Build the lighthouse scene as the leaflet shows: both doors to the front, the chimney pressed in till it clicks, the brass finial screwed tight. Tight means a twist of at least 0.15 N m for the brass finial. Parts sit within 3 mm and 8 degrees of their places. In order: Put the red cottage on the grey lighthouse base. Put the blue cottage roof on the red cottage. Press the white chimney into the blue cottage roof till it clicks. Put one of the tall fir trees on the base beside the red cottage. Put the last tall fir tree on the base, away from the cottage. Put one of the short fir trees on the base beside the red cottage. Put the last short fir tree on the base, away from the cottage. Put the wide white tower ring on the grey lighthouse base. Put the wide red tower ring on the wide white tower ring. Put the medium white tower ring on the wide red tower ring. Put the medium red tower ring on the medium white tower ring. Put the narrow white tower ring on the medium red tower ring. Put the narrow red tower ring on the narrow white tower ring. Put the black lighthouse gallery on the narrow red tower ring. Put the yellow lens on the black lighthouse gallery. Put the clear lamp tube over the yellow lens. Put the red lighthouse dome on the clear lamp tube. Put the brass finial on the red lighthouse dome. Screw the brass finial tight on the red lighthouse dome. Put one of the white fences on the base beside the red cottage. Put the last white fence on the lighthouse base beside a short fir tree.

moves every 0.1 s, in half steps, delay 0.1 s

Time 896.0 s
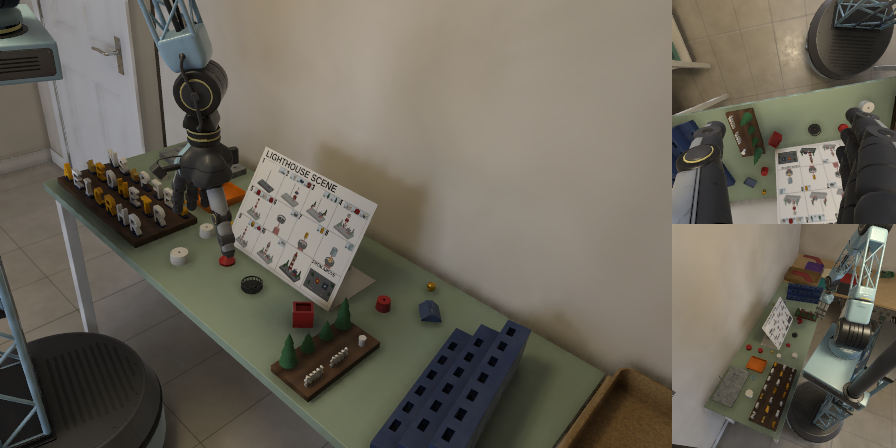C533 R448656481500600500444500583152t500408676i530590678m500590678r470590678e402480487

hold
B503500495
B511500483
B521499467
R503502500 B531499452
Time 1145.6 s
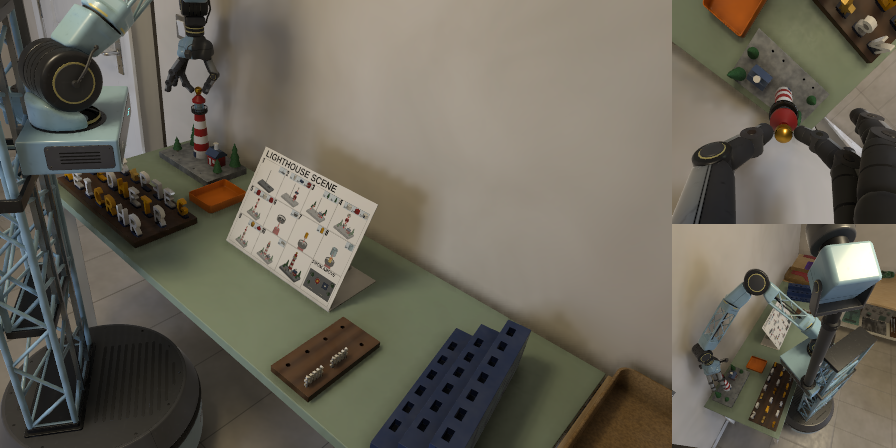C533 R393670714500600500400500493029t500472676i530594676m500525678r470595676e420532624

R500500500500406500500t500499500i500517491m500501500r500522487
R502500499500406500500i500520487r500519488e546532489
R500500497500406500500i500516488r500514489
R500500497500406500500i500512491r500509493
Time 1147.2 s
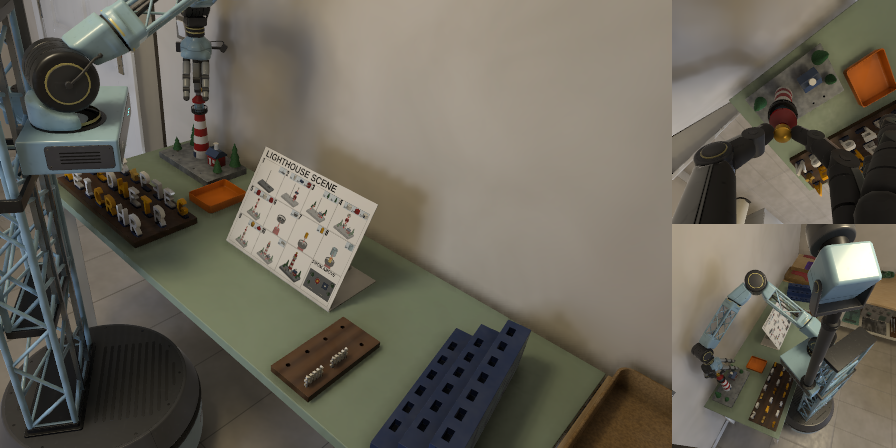C533 R394670714499600500516500401020t500476675i530620661m500518678r470620661e439548621

R499498498500580500500i500492506r500492505
R497498497500592500500i500492506r500492505e468466506
R499498498500592500500i500492505r500492505
R497498500500592500500i500492505r500492505
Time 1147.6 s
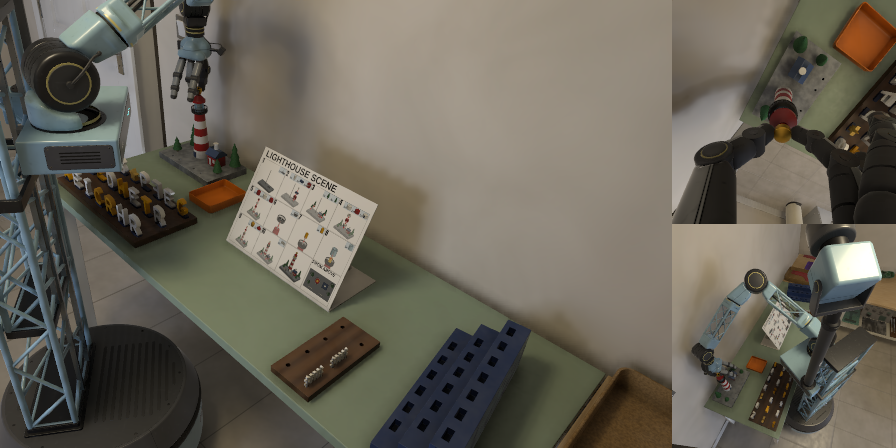C533 R394670713500600500458500409019t500476675i530611668m500518678r470609668e432541622

R496498498499592498500r500492505
R496500498500592500500i500494503r500492504
R497500500500594500500r500492504
R497498497500596500500i500496502e461474507
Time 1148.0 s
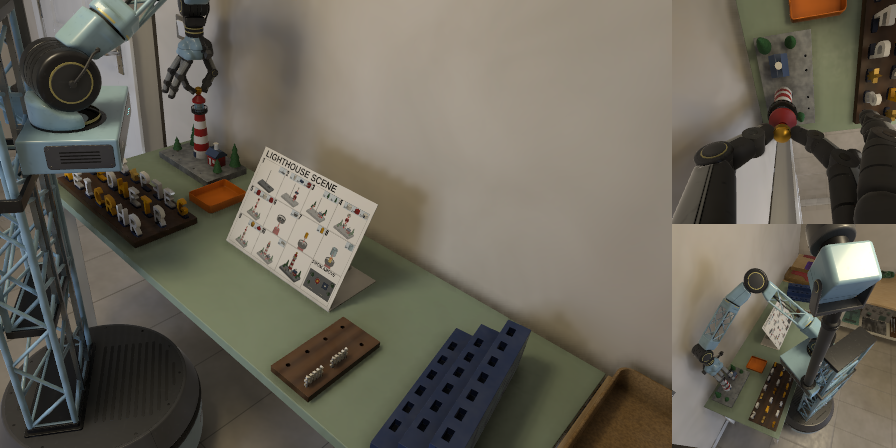C533 R393670714500600501410500456019t500475675i530602673m500518678r470599674e422533624

R497500500500596500500i500495502m500488496
R497500500500594500500
R497498500500594500500
R497498500498596501500i500497501
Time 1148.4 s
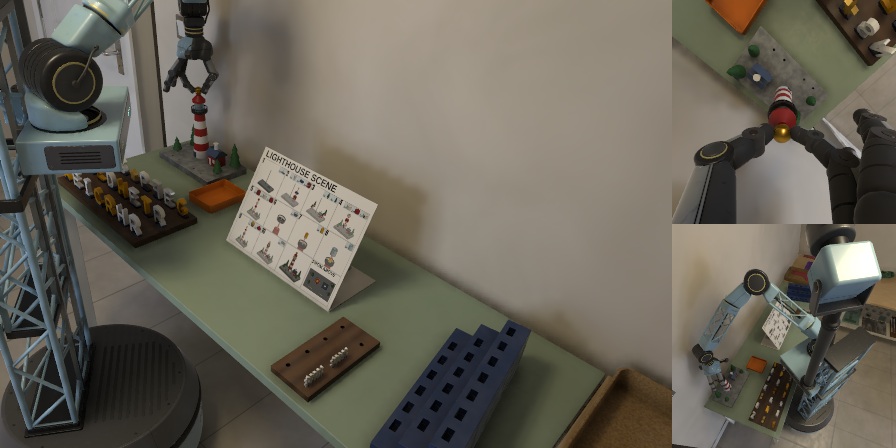C533 R392670714501600501403500524019t500475676i530597675m500518678r470595676e413528626

R497498500498600501500
R497498500500600500500
R497498500500600500500
R497498500500578500500
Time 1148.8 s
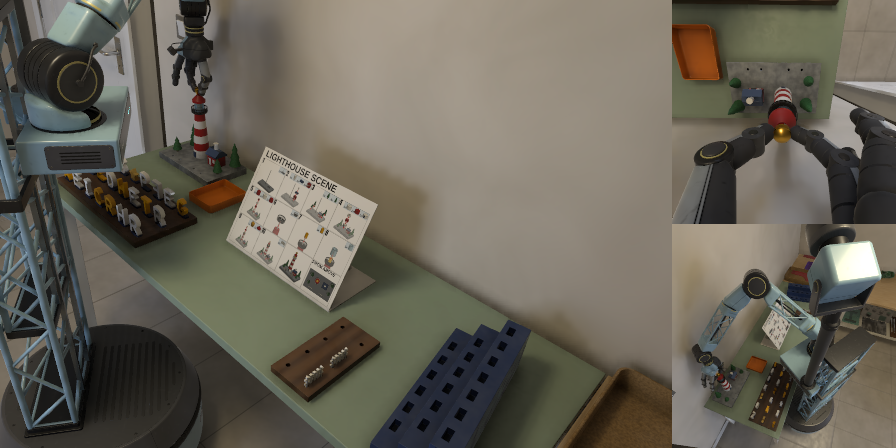C533 R392670715500600500444500583019t500475676i530594676m500518678r470595676e404524628

R497498500500540500500
hold
hold
R496500498500494500500t500507498m500491497
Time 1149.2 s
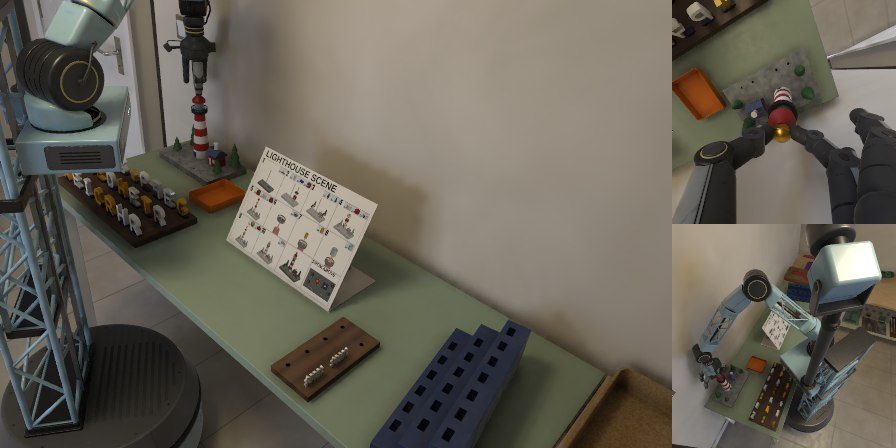C533 R393670715500600500469500595019t500475676i530594676m500518678r470595676e401523629

R496500498500484500500t500502499m500497499
R496498498500452500500t500499500m500501500
R496500498500420500500
R499500498500402500500t500499500m500501500
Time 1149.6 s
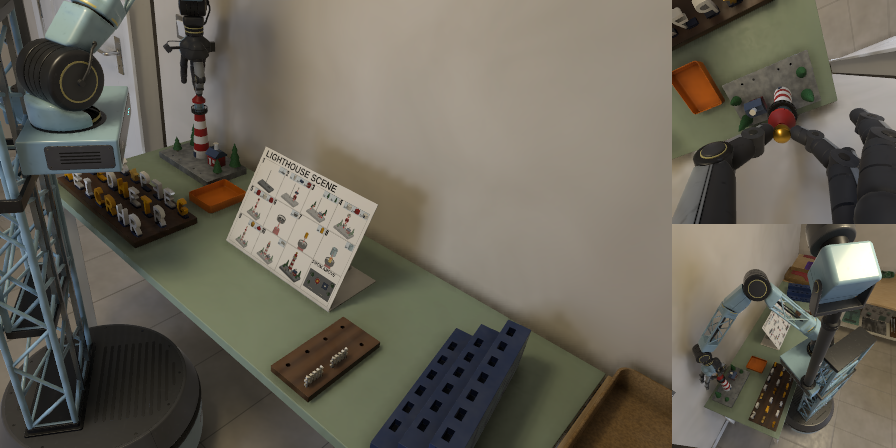C533 R392670715500600500448500585021t500474676i530594676m500518678r470595676e405524628

R500500497500400500500m500502500
R500500497500400500500t500498500m500504500
R499500498500400500500t500496500m500504500e555530490
R500500497500402500500
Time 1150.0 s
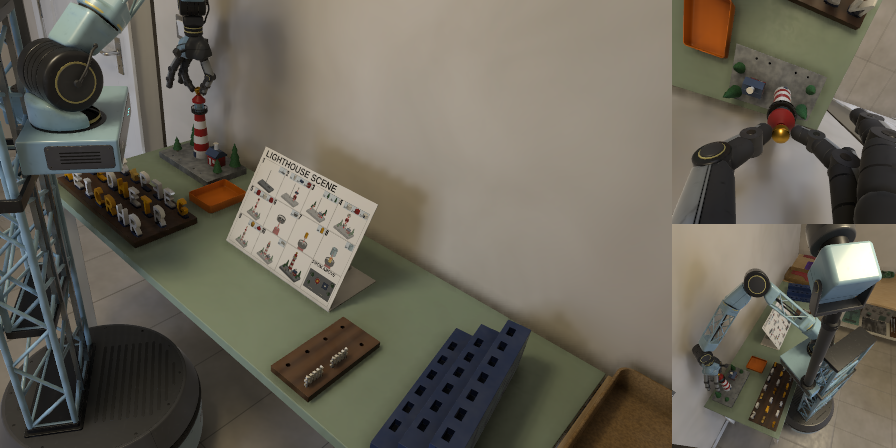C533 R392670714500600501407500537025t500472676i530594676m500520678r470595676e412528626

R502502499500404500500t500497499
R500500497500406500500t500500499i500507497m500502500r500507497
R500500497500406500500t500501500i500516491m500503500r500516491
R503500497500406500500t500502500i500517491r500517490
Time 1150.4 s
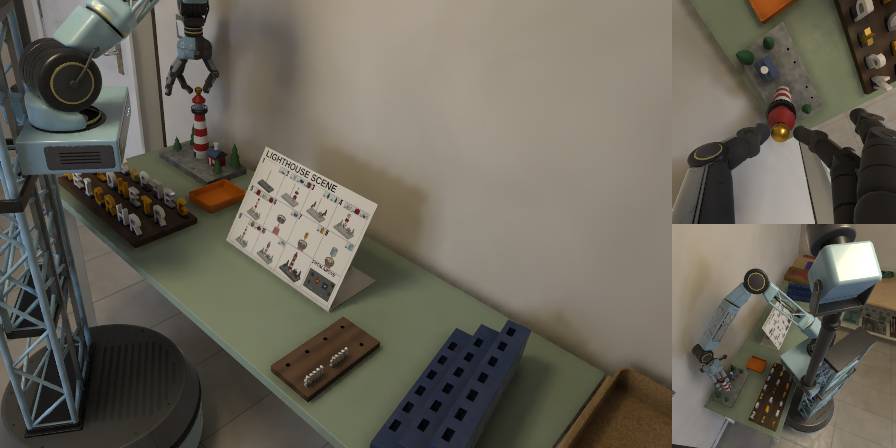C533 R392670713500600501409500459031t500469675i530598675m500524678r470599675e425535623

R503500497500406500500t500503501i500516490r500516490
R502500499500408500500i500513491r500514490
R503500497500410500500t500500501i500513490m500499500r500512490
R503500500500410500500t500503500m500495500e539538493
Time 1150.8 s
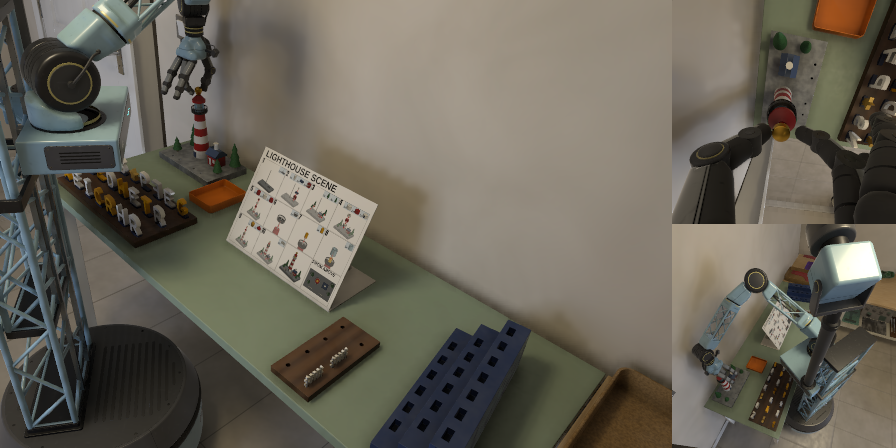C533 R393670713500600500455500411031t500472676i530617663m500526678r470619662e433542622

R503500500500410500500t500506500
R500502500500424500500m500495500
R500500500500456500500t500501500m500495500r500501500
R499500498500484500500m500495500
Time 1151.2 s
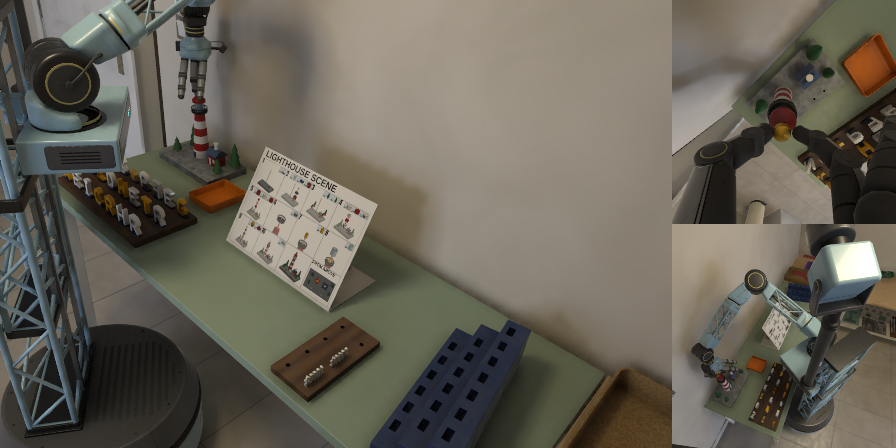C533 R394670714500600500513500401023t500475677i530624657m500520678r470624657e439548621

Rm500495500
R500500500t500506498m500496498r500498502
Rt500510497i500497503m500492496r500496504
Rt500512496i500493506m500488494r500492507
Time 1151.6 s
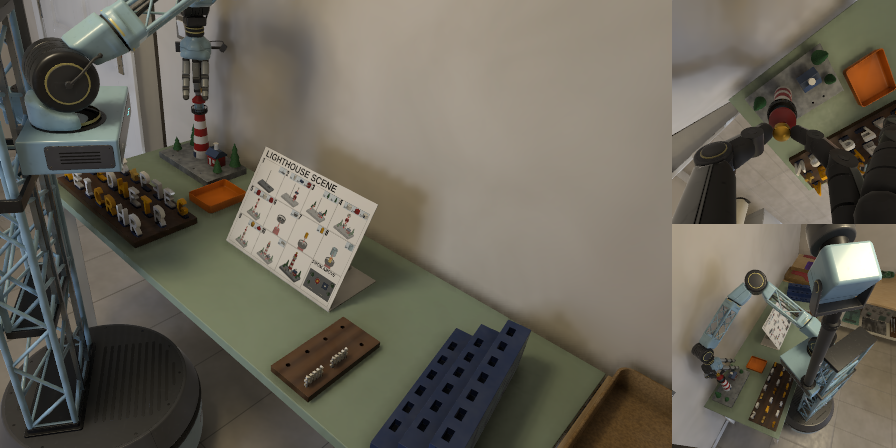C533 R394670714500600500516500401021t500474676i530624657m500518678r470624657e439548621

R500500500500514500500i500492506r500491507
R499500498500550500500i500492506r500491507
R497498500500578500500t500509497i500492506r500492506e474472504
R496498498500590500500i500492505r500492505
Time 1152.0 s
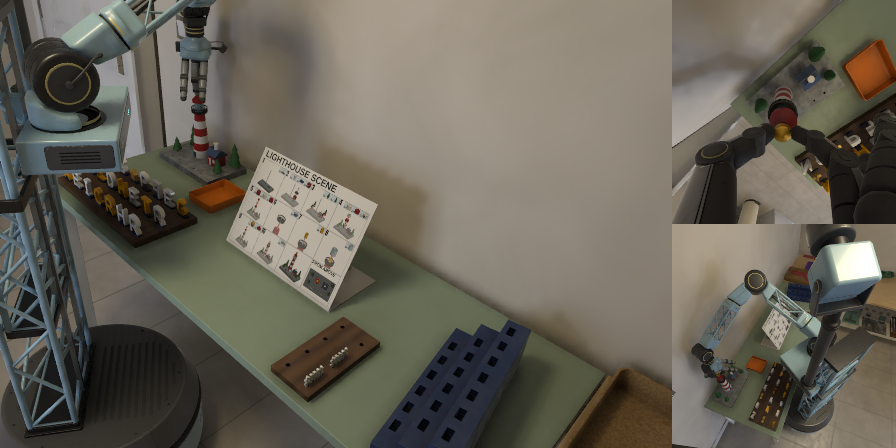C533 R394670714500600500492500400019t500476676i530615664m500518678r470614666e435545622

R497498500500592500500i500492505r500492505
R496498498500592500500i500492505r500493504
R497498500500592500500i500492505m500488496r500492504
R497500500500592500500i500492505r500493504e464472510
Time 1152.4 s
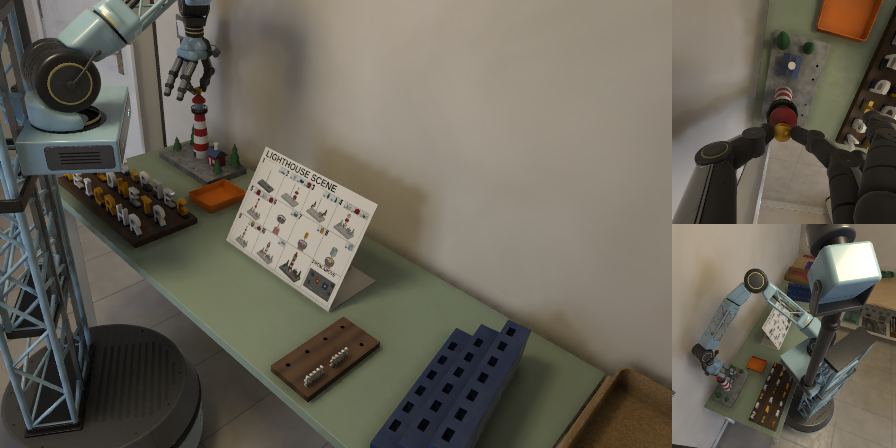C533 R393670714500600501432500427019t500476676i530606671m500518677r470605671e427537623

R497498500500594500500i500493504r500493503
R497498500500596500500r500494503
R498500501500596500500
R498498501500596500500
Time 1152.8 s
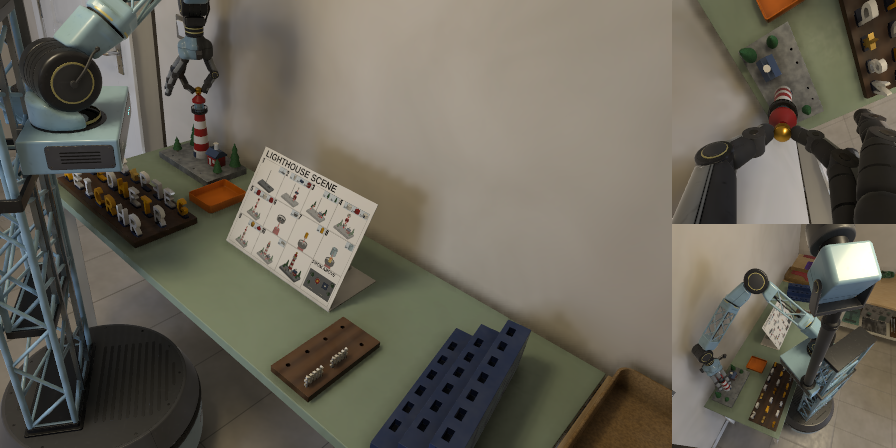C533 R393670714500600501401500488019t500475676i530598675m500518678r470597675e419531625

R498498501500594500500
R498498501500596500500
R498498501500598500500
R498498501500600500500
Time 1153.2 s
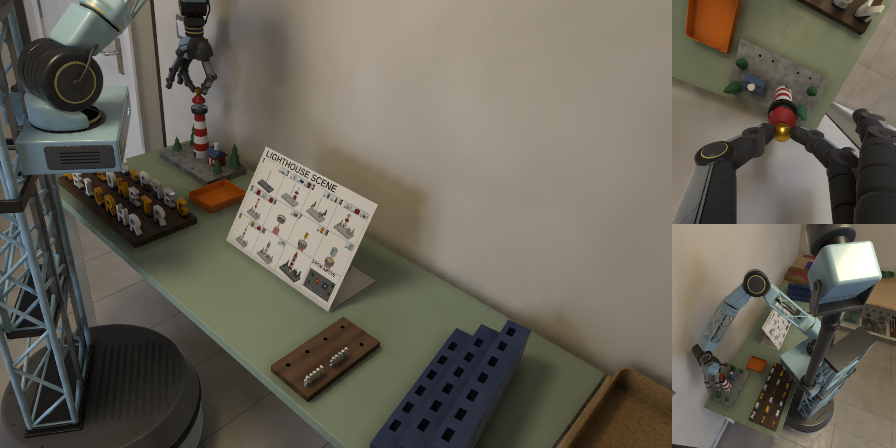C533 R393670715500600500417500556019t500475676i530598675m500518678r470595676e409526627

R498500501500600500500
R498498501500582500500e470490508
R498498501500544500500
hold
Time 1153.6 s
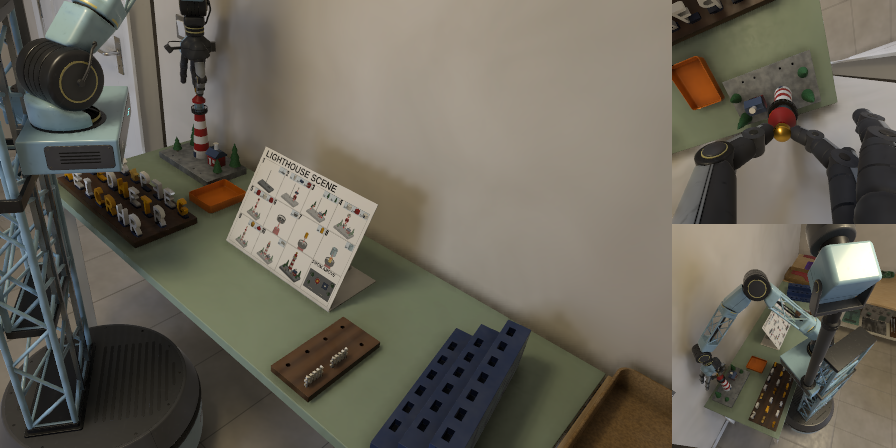C533 R393670715501600500467500594019t500475676i530598675m500518678r470595676e402524629

hold
R498500501500494500500t500508498i500499500m500491497r500499500
R498500501500484500500t500503499m500496499
R496498501500452500500t500499500i500501500m500501500r500501500
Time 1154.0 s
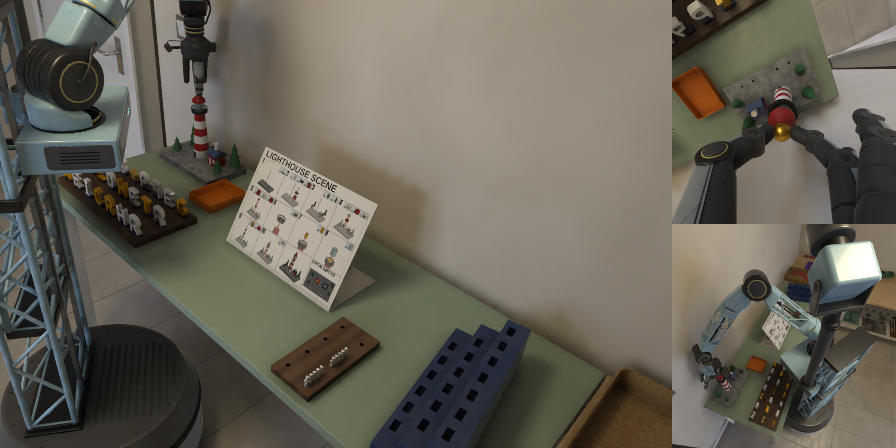C533 R393670715501600500466500594019t500475676i530597676m500518678r470595676e403524629

R496500501500420500500i500501500r500501500
R497500500500402500500m500501500
R500500500500398500500t500500499m500502500
R499500498500400500500t500498499m500503500
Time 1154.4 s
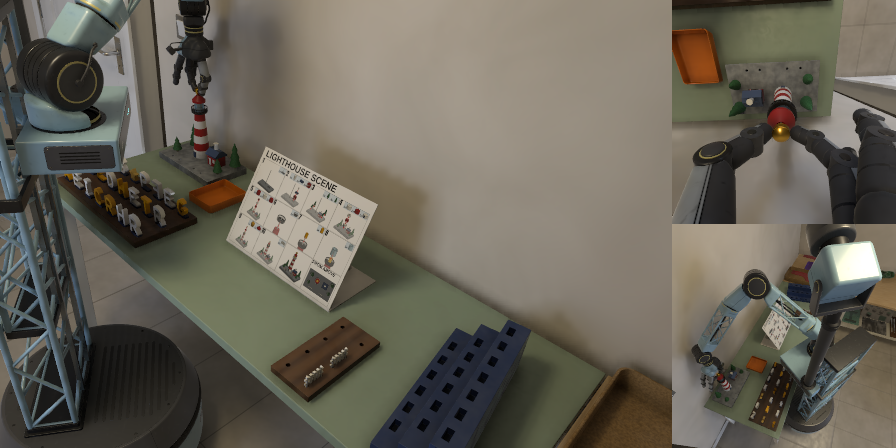C533 R392670715501600500421501561023t500473676i530598675m500519678r470596676e411527627

R500500497498400501500t500497499m500504500
R500500497498402501500t500497500
R500500497500404500500i500502499m500503500r500502499
R499500496501406502500t500501500i500513492m500504500r500515492
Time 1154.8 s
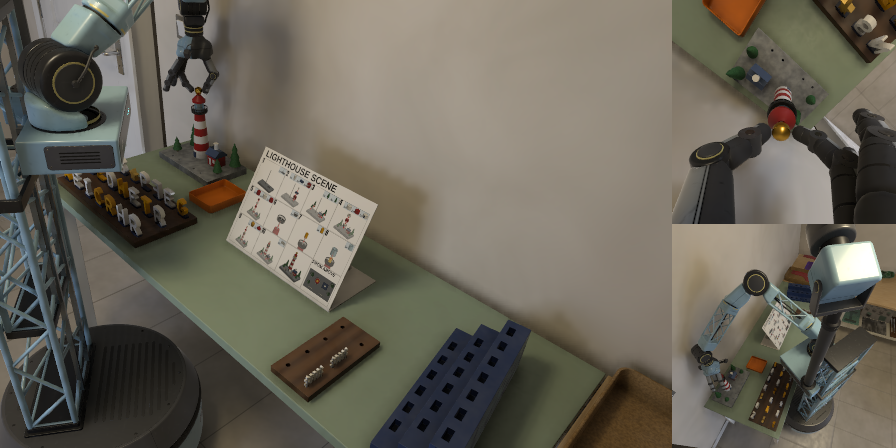C533 R392670714500600500400500493029t500470676i530598675m500522678r470596676e420533625

R499500496500406500500i500519487r500517490
R502500499500406500500t500502500i500519487r500516490
R500500500500406500500i500515489r500513490e545536490
R502500499500408500500i500509493r500512490
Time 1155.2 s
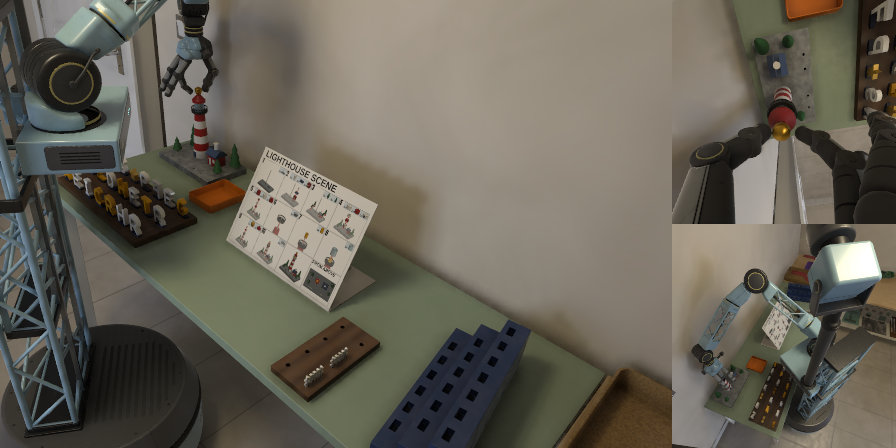C533 R393670714500600500428500431031t500471676i530617663m500526678r470613666e429539623

R503500497500410500500i500506495r500510492
R502500499500410500500t500504500m500496500
R502500499500410500500
R503502500500424500500t500504500m500496500
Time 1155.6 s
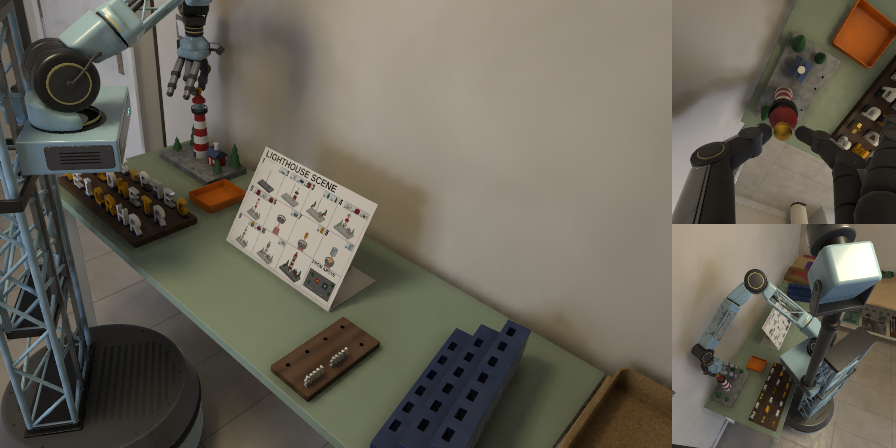C533 R393670714500600500487500401028t500473676i530625657m500524678r470625657e436546622

R502500499500456500500t500504500m500496500
Rt500499500m500496500
R499500498500498500500t500499500m500496500
Rt500501500m500499500
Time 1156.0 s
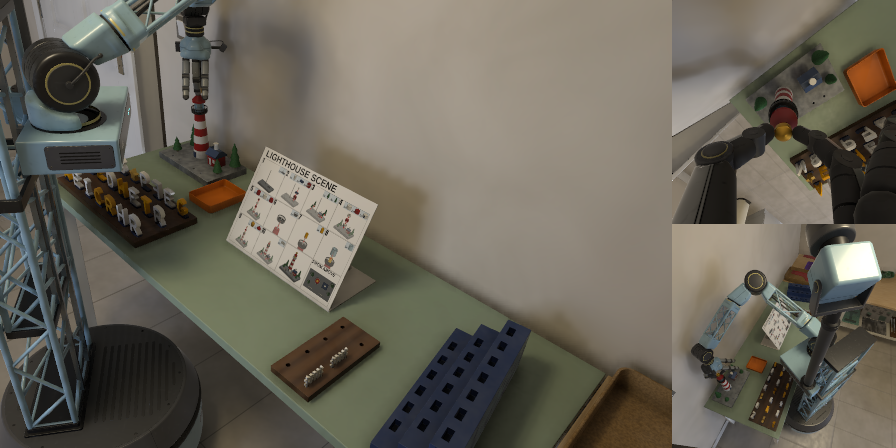C533 R394670714500600500515500401022t500475676i530625657m500520678r470625657e438548621

R500500500t500505499i500498502m500494498r500497502
Rt500509498i500494505m500489496r500493506
R500500500500514500500t500509497i500491507m500487495r500493506
R500500500500548500500t500509497i500492507m500487495r500492506e489486502
R499498498500578500500i500492506r500492506
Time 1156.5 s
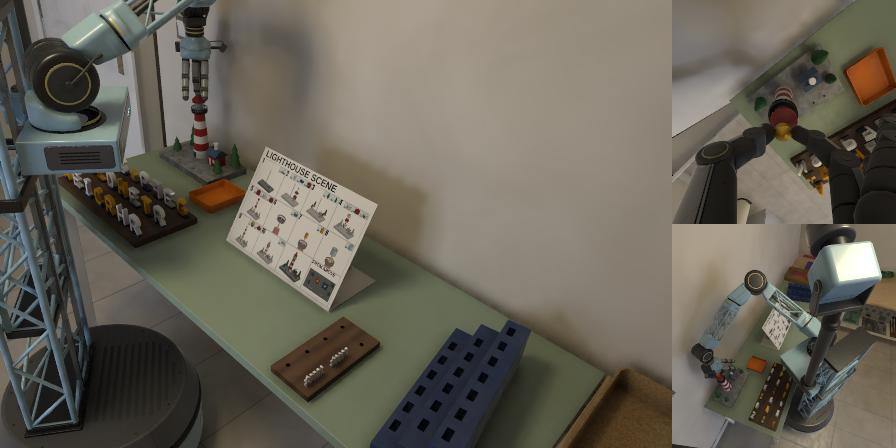C533 R394670714500600500508500400019t500477676i530618663m500519678r470618662e437547622

R500498500500592500500i500492506r500492506
R498498501500592500500i500492505r500492505
R500498500500592500500i500492505r500492505e467470508
R500498500500592500500i500492505r500492505
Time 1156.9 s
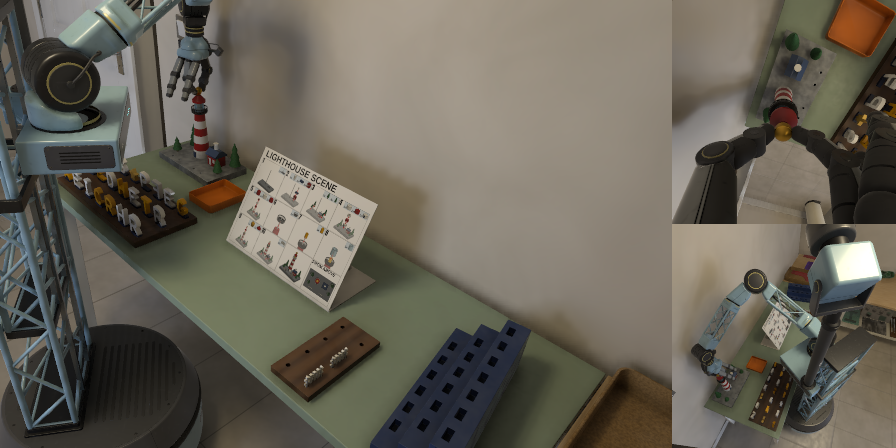C533 R393670714500600500445500416019t500477676i530609669m500519678r470608669e430540623

R500498500500592500500i500492505r500492505
R500498500500594500500
R500500500500596500500
R500498500500596500500
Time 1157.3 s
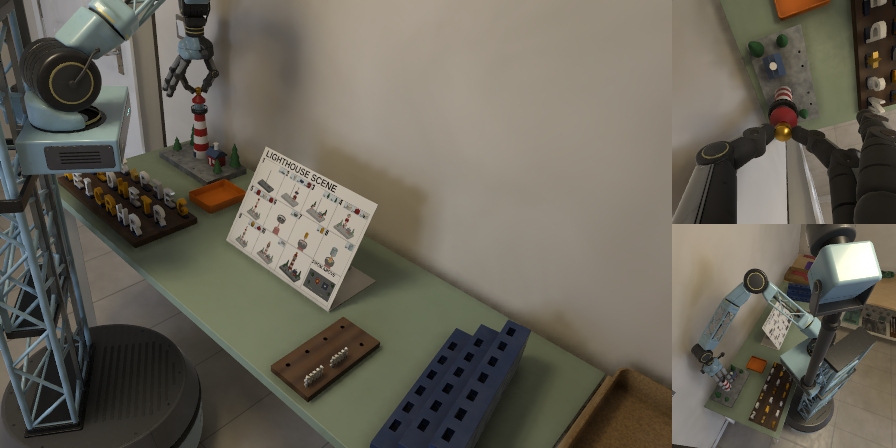C533 R393670714500600500404500471019t500477676i530601674m500519678r470600674e421533625

R500498500500594500500
R500498500500594500500e460478508
R500498500500596500500
R500498500500600500500
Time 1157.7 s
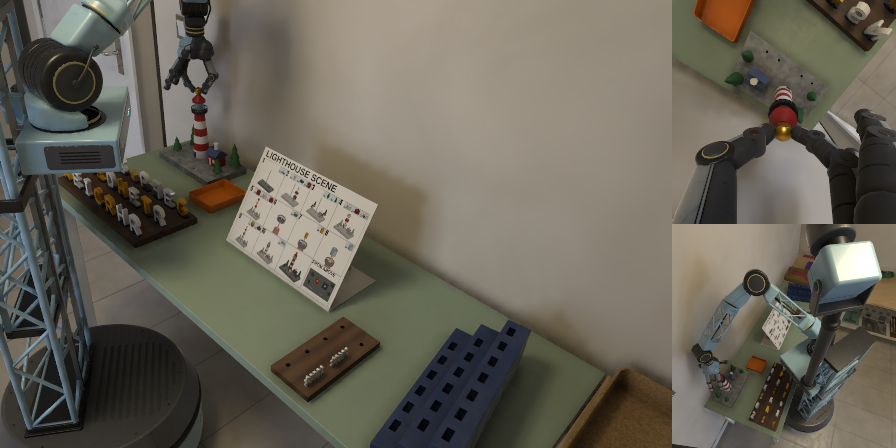C533 R393670714500600500405500531019t500477676i530600675m500519678r470599675e415529626

R500498500500600500500
R499498498500600500500
R499498498500582500500
R499498498500542500500
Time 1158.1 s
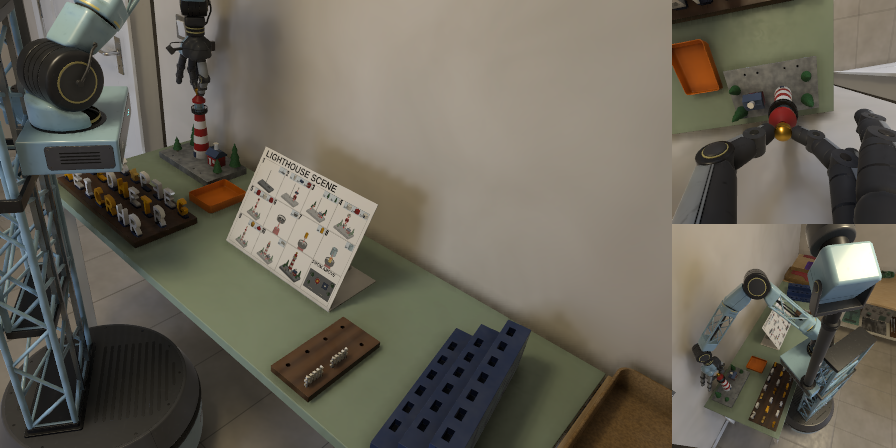C533 R393670715500600500458500591019t500477676i530600675m500519678r470599675e403524628

R499498498500512500500
hold
hold
R499498498500494500500t500505499m500493498
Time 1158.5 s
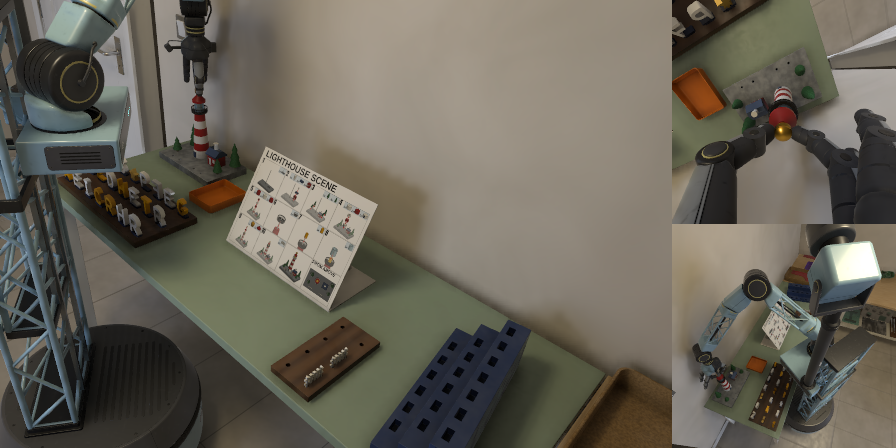C533 R393670715500600500469500595019t500477676i530600675m500519677r470599675e402524628

R499498498500484500500t500501500m500499500
R497500500500452500500t500499500m500501500
R497500500500420500500
R499500498500404500500t500499499m500501499
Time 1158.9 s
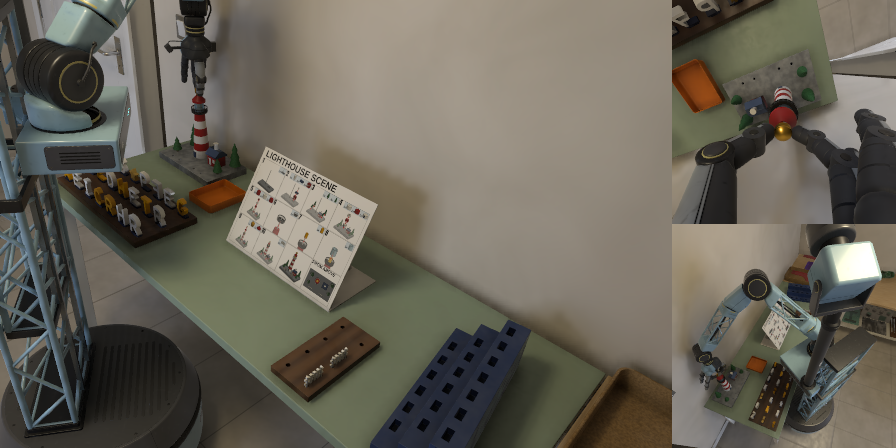C533 R393670715500600500447500585022t500475676i530600675m500520678r470599675e406525628

R499500498500402500500
R499500498500402500500t500497500m500504500e552526490
R500500500500402500500t500496500
R500500500500402500500
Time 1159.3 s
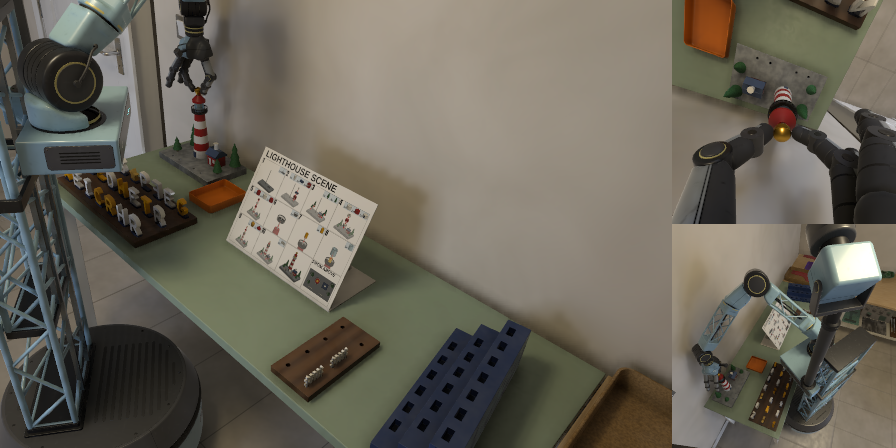C533 R392670714500600500404500529026t500473676i530600675m500522677r470599675e416530625

R499500498500404500500t500499500i500508495m500502500r500508495
R499500498500406500500t500501500i500514491m500502500r500514491
R502502499500406500500t500501500i500515490r500515490
R502502499500406500500i500514490r500515489
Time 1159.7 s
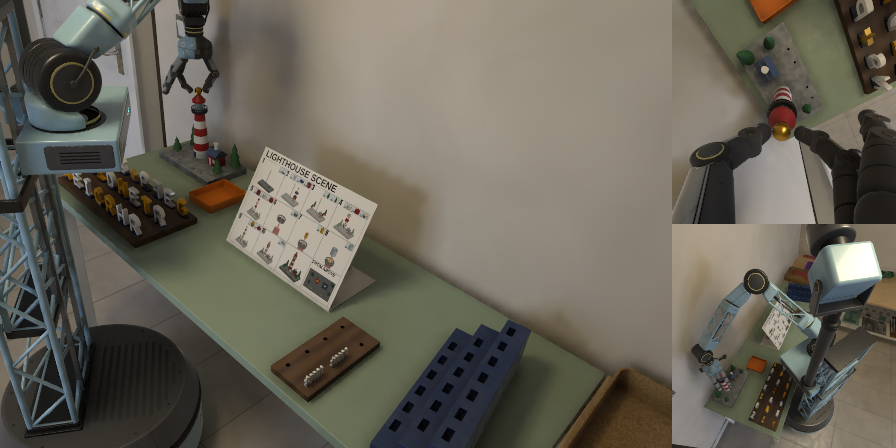C533 R393670714500600500409500459030t500471676i530609669m500525678r470608669e425536624

R500500497500408500500i500512491r500513490e545536490
R500500497500408500500i500509493
R502500499500410500500i500506495r500506495
R500500500500410500500t500504500m500497500
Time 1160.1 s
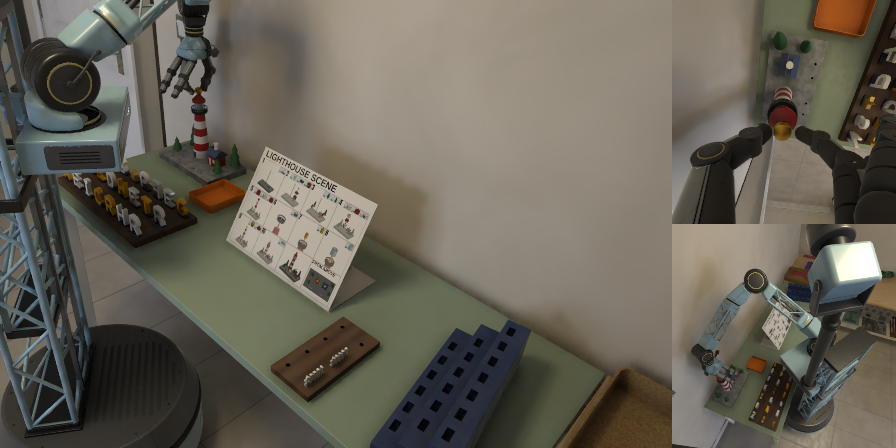C533 R393670714500600500455500411031t500472676i530623658m500525678r470623659e434543622

R499500498500410500500i500501499m500496500
R502500499500424500500t500505500
R502500499500456500500t500504500m500496500
R500500500500484500500t500499500m500496500
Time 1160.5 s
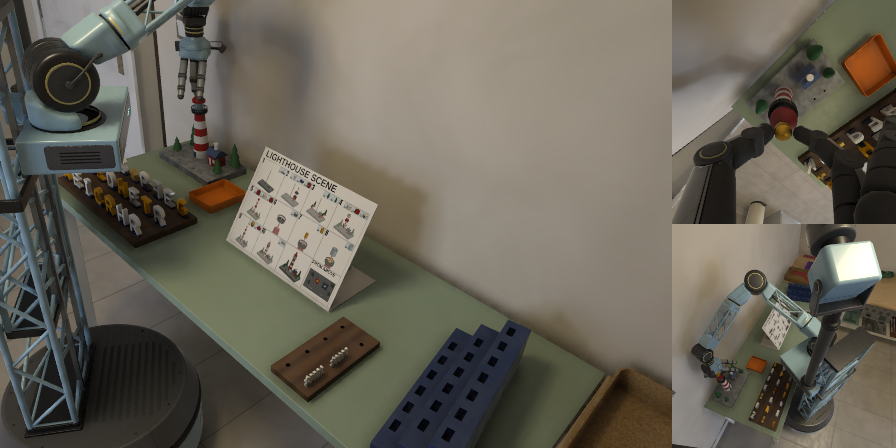C533 R394670714500600500512500401023t500475676i530624657m500522678r470625657e439548621

Rt500499500
Rt500502499m500498499r500499500
Rt500507498i500497503m500493497r500495504
Rt500510497i500493506m500489496r500493506
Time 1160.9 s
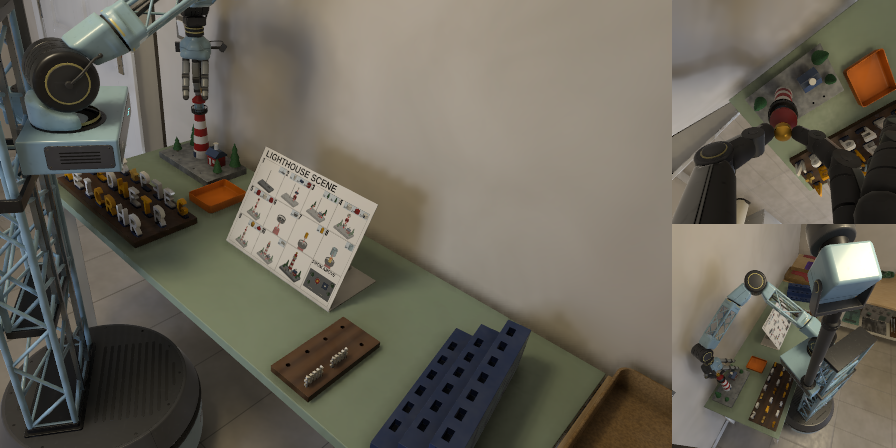C533 R394670714500600500516500401021t500476676i530624657m500520677r470623658e439548621

R500500500500514500500i500493506m500489496r500492506
R499500498500548500500i500492506m500489496r500492506e489486502
R499498498500578500500i500492506r500492506
R499500498500592500500i500492506m500489496r500492505
